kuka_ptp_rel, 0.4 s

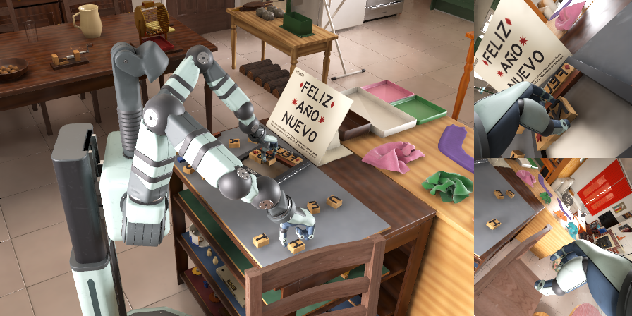R joints 170 -9 -44 119 -49 -24 -21, 435 -301 277, 0 0 -100, 97 26 0, 30, tips 12 10 105, 13 68 105, 6 36 62, -8 34 55. L joints 142 31 4 114 34 15 8, 501 386 56, 1 0 -100, -80 -61 -1, 24, tips 13 -14 104, 13 -64 106, 5 -38 52, -9 -36 47. Torso joints 653. Base. Camera 179 -1176 1108, 11 83 -55, 99 -12 0

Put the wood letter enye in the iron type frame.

R: GRIP(30.2)
L: PTP_REL {A1 -1.07, A2 0.78, A3 -0.69, A4 0.20, A5 -0.95, A6 1.58, A7 -0.51}
L: GRIP(8.7)
